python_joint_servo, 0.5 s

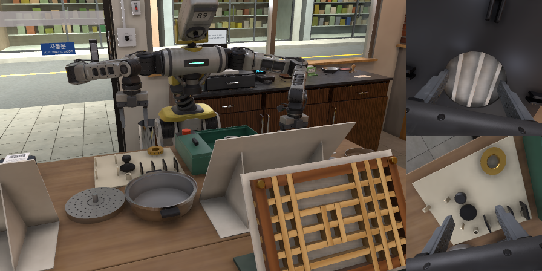R joints 82 75 -74 119 -88 99 -126, 365 -323 158, 0 0 -100, 18 98 0, 70. L joints 69 69 -86 105 79 -77 37, 404 342 9, 0 0 -100, 0 100 0, 82. Torso joints 381. Base. Camera 1559 -443 564, -89 29 -36, 31 95 -1
right.servo_j([1.435, 1.311, -1.284, 2.075, -1.529, 1.724, -2.196])
right.gripper.move(0.070)
left.servo_j([1.207, 1.202, -1.497, 1.826, 1.372, -1.351, 0.638])
left.gripper.move(0.082)
torso.move(0.381)
base.move(0.000, 0.000, 0.000)

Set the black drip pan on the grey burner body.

right.servo_j([1.435, 1.312, -1.284, 2.076, -1.529, 1.724, -2.197])
left.servo_j([1.220, 1.206, -1.486, 1.836, 1.383, -1.373, 0.640])
left.gripper.move(0.092)
